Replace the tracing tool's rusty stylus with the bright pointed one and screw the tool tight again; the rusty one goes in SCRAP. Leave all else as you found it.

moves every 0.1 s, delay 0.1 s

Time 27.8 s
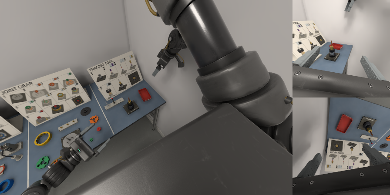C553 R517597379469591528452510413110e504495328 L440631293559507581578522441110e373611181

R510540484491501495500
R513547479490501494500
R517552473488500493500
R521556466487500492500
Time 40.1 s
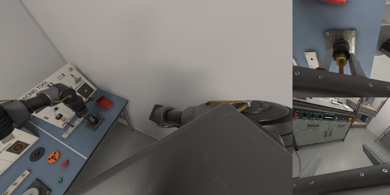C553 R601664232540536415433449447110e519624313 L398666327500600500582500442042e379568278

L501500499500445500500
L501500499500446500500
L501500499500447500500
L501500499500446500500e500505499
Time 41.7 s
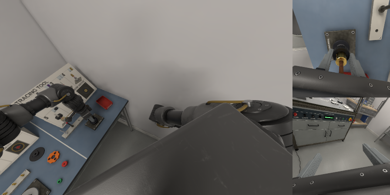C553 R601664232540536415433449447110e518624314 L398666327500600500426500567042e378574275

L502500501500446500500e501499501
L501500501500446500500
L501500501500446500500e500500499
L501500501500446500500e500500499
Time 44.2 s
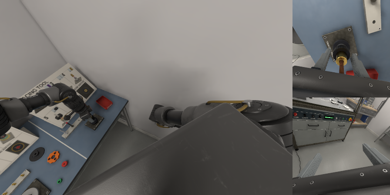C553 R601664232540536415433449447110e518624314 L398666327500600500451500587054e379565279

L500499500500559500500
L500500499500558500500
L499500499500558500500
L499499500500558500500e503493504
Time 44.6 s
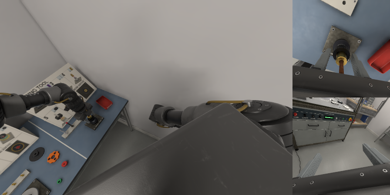C553 R601663232540536415433448447110e518624314 L398666327500600500533500595054e380559281

L500500500500558500500e501498501
L500500500500558500500e500501500
L500500500500558500500e500501500
L500499500500558500500e500499500
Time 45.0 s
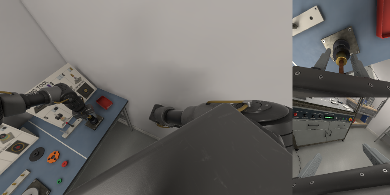C553 R601664232540536415433449447110e518624314 L398666327500600500592500539054e381558282

L500500500500558500500e500500500
L500500500500559500500e500500500
L500500500500558500500e500500500
L500500500500545500500
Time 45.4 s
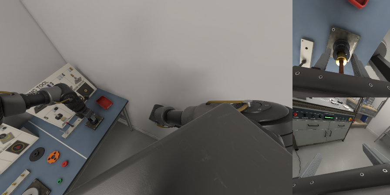C553 R601664232540536415433448447110e518624314 L398666327500600500591500458054e381557282

L500499500500523500500
hold
hold
L500500500500500500476
hold
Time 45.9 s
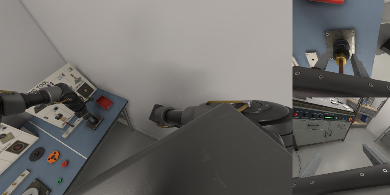C553 R601664232540536415433448447110e518624314 L398666327500600500574500432054e382556283

hold
hold
hold
hold
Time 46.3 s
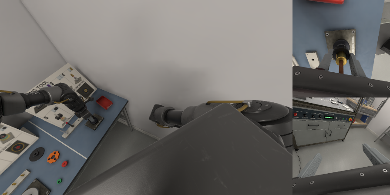C553 R601664232540536415433448447110e518624314 L398666327500600500573500432043e382556283

L500500500500487500500
L500500500500465500500
L500500500500449500500
L500500500500443500500
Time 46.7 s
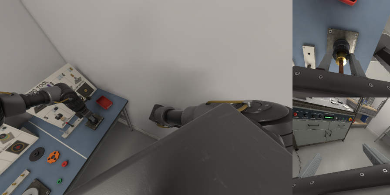C553 R601664232540536415433448447110e518624314 L398666327500600500591500459042e381558282

L500500500501442500500
L500500500501441500500
L500500500500443500500
L500500500500443499500
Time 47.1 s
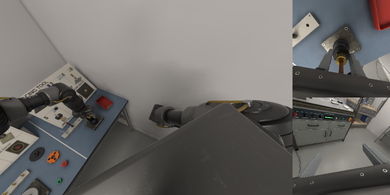C553 R601664232540536415433448447110e518624314 L398666327500600500592500540042e379564279

L500500500500442500500
L500500500500441500500
L500500500500442500500
L500500500500442500500
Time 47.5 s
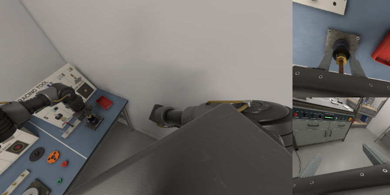C553 R601664232540536415433448447110e518624314 L398665327500600500532500595042e378570277

L500500500500442500500e500508497
L500500500500442500500e500502499
L500500500500442500500e499498499
L500500500500441500500e499499499
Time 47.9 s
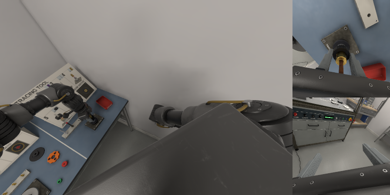C553 R601664232540536415433449447110e518624314 L398666327500600500452500587042e378574275

L500500500500441500500e500499501
L500500500500442501500e500499500
L500500500500442501500e500500499
L500500500500441500500e500501500
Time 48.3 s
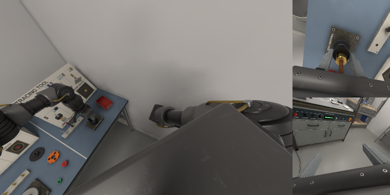C553 R601664232540536415433448447110e518624314 L398665327500600500403500522042e378573276

L500500500500442500500e500501500
L500500500500442500500
L500500500500454500500
L500500500500476500500
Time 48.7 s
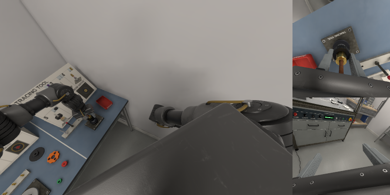C553 R601663232540536415433448447110e518624314 L398665327500600500417500444042e378574275

hold
hold
hold
L500500500500500500511
hold
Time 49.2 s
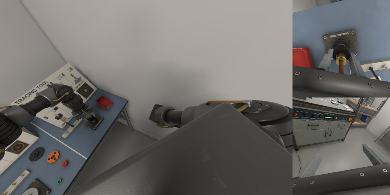C553 R601663232540536415433449447110e518624314 L398665327500600500425500434042e378576275

hold
hold
L500500500500513500500
L500500500500535500500e500490503
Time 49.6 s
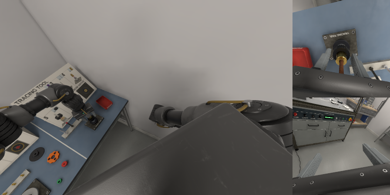C553 R601663232540536415433448447110e518624314 L398665327500600500424500435053e378576275

L500500500500551500500
L500500499500557500500
L501500499500558500500
L500500500500558500500e501485506
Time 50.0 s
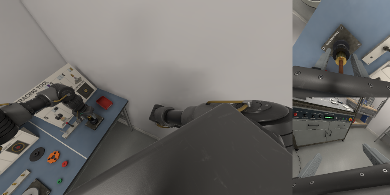C553 R601664232540536415433449447110e518624314 L398666327500600500400500502053e378572276

L500500500500558500500
L500499500500559500500
L501499500500558500500
L500500500500557500500
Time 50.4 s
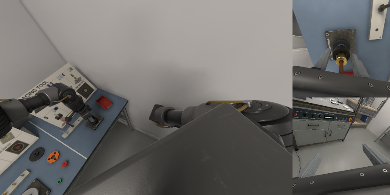C553 R601664232540536415433448447110e518624314 L398665327500600500435500576053e378566278

L500501500500557500500e504484505
L500500500500558500500
L500499500500559500500
L500500500500559500500
